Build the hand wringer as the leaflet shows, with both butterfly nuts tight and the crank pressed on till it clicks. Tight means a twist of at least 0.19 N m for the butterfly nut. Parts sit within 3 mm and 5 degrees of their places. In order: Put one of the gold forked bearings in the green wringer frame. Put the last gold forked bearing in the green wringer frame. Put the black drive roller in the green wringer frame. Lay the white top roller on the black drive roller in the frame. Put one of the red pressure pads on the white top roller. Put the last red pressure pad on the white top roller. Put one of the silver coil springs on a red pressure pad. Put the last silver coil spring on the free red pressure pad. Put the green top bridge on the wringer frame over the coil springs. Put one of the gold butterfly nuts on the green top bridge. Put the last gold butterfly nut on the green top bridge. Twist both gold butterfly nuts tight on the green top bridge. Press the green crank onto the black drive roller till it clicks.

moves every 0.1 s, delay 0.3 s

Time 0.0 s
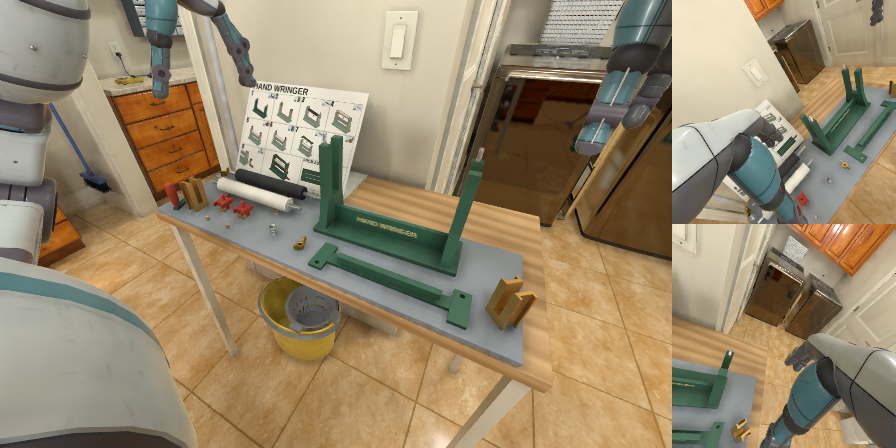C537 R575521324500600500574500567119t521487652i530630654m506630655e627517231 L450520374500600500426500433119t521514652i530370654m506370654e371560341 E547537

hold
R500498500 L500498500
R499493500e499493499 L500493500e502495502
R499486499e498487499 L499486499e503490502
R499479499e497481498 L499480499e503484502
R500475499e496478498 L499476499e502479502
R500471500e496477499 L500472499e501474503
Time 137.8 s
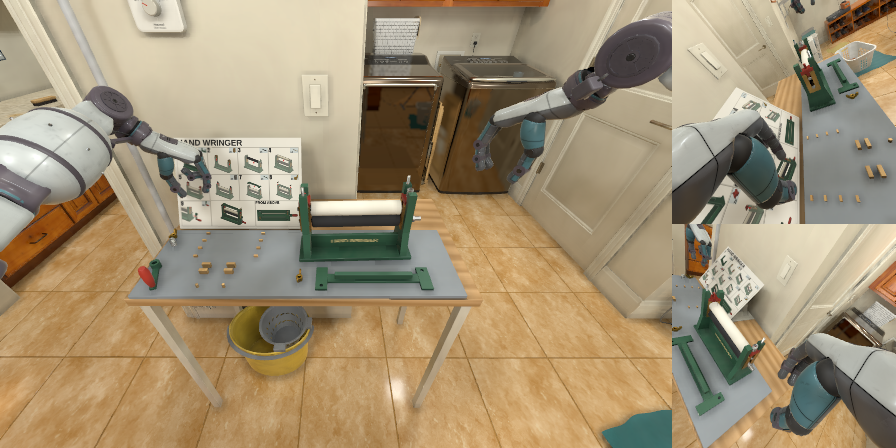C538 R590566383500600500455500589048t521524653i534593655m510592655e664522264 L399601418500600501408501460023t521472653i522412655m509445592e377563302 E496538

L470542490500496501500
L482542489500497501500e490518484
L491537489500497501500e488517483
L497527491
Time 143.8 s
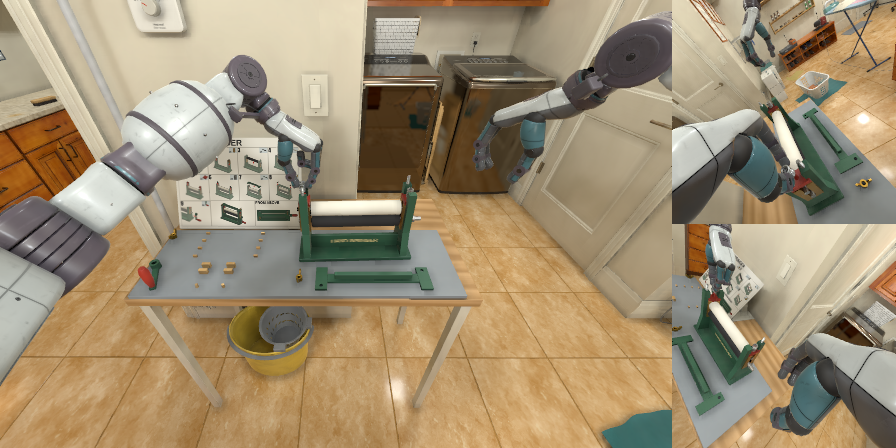C538 R590566383500600500455500589048t521524653i534593655m510592655e664522264 L482585404499600499400499498004t522461653i525430655m509445579e402564317 E496538

hold
L500501500
L501501500499500499500
L502502499499500498500
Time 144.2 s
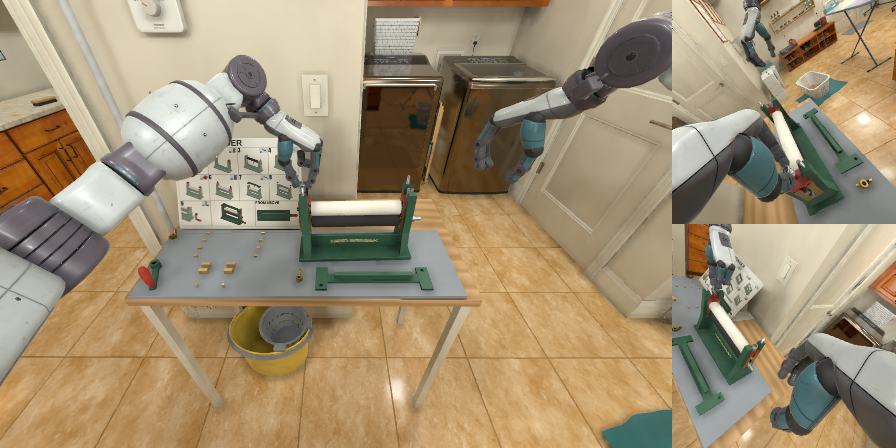C538 R590566383500600500455500589048t521524653i534593655m510592655e664521265 L482585404499600499400499498004t522461653i524429655m509444578e402564317 E496538

L502503499
L501504500500500499500
L500504500
L500505500
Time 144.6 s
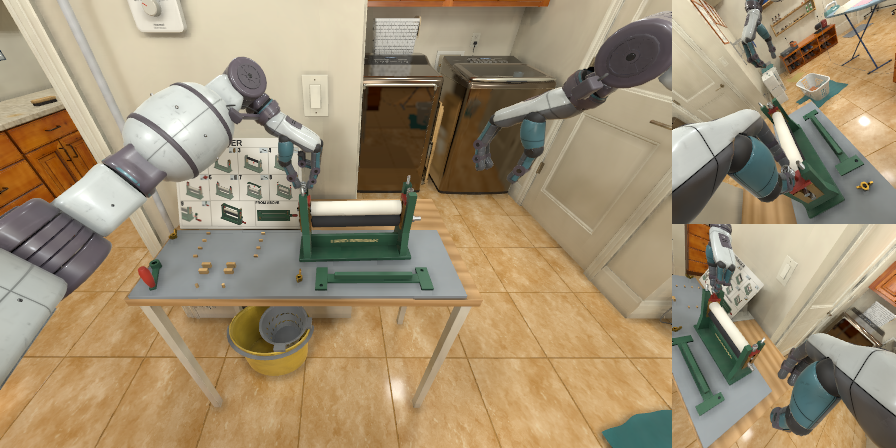C538 R590566383500600500455500589048t521524653i534593655m510592655e664521265 L483586404501600498400501498004t522461653i524429655m509444578e403565317 E496538

L500506501
L500506501
L500506500
L500506500
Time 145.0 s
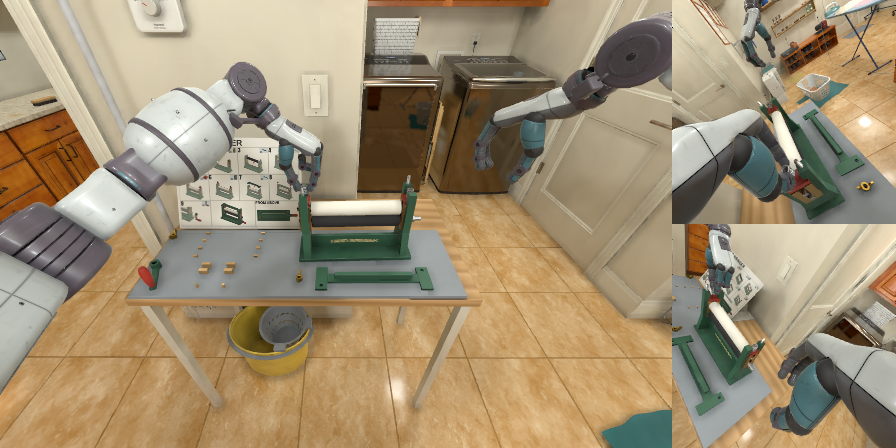C538 R590566383500600500455500589048t521524653i534593655m510592655e664521265 L483588404502600498400502498004t522461653i524429655m509444578e402566317 E496538

L500506500
L500506499
L500505499
hold
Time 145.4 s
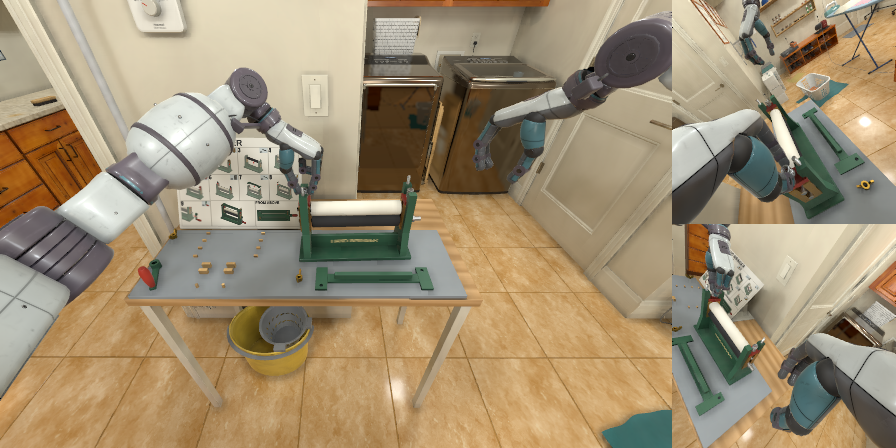C538 R590566383500600500455500589048t521524653i534593655m510592655e664521265 L483590404502600498400502498004t522461653i524429655m509444578e402567316 E496538

hold
Rt500499500i499501500m499500500
Rt500492502i498510502m498491496
Rt500479502i495523502m498470475
Rt501472500i492527500m499466456
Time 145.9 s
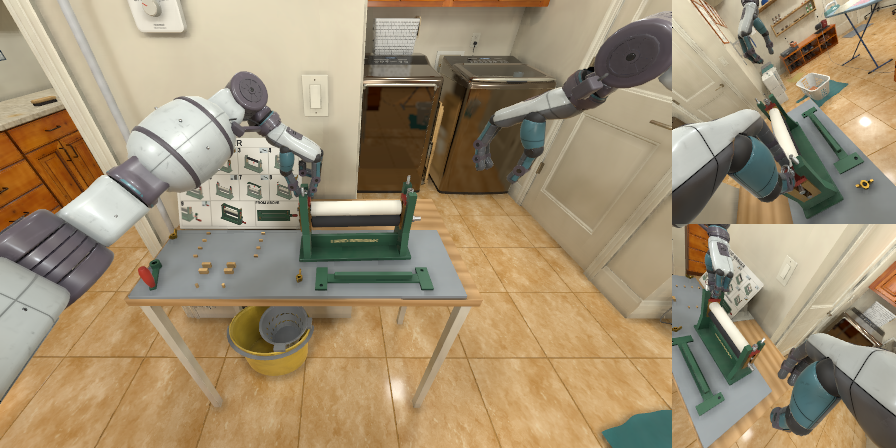C538 R590566383500600500455500589048t521524653i534593655m510592655e664522265 L483592404502600498400502498004t522461653i524429655m509444578e402568316 E496538

Rt501472497i493526496m500475449
Rt500481497i492516496m501490468
Rt500489498m501498482
Ri497502499m501499493
